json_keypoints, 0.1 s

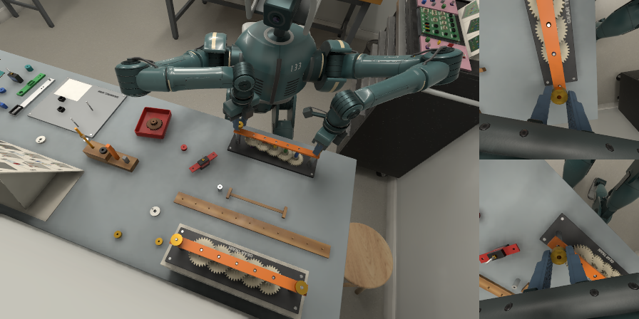R 267 -117 122, 0 0 -100, -59 81 0, 23. L 357 151 126, 0 0 -100, -76 65 0, 25. Base. Camera 795 -144 785, -50 4 -86, -2 100 5
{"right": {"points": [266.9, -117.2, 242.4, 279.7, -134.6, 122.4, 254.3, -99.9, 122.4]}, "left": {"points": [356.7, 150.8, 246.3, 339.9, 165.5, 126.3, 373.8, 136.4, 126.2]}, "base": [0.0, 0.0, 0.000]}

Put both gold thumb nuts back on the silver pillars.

{"right": {"points": [267.8, -117.7, 239.4, 273.7, -125.8, 119.4, 261.9, -109.7, 119.4]}, "left": {"points": [356.7, 150.7, 242.3, 349.2, 157.5, 122.3, 364.4, 144.5, 122.3]}}
